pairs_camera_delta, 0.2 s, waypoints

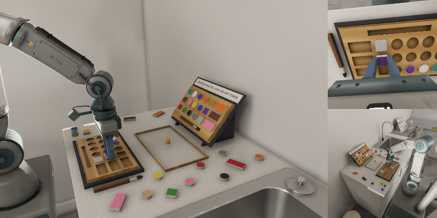R -174 137 794, 4 93 36, -43 -31 85, 27. Base. Camera 447, -4 -93 -36

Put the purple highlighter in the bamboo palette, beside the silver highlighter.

position x=+1 y=+1 z=+1 rotation rx=+0.0 ry=+0.5 rz=+0.2 grip=-3 | base forward=+0 left=+0 turn_left=+0.0
